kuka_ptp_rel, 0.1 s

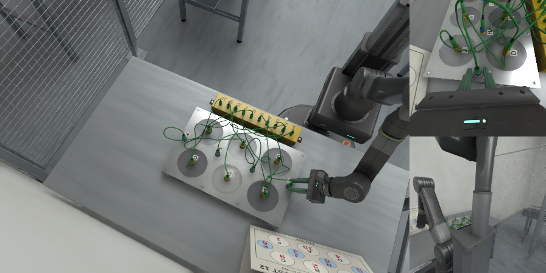R joints -9 42 107 -64 52 139, 531 -117 79, 12 -70 -71, -99 -17 0, 25. Torso joints 431. Base. Camera 906 -300 1195, -34 -17 -93, -44 90 0

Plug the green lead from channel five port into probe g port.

PTP_REL {A1 -0.90, A2 -0.96, A3 -0.10, A4 1.30, A5 0.90, A6 -0.89}
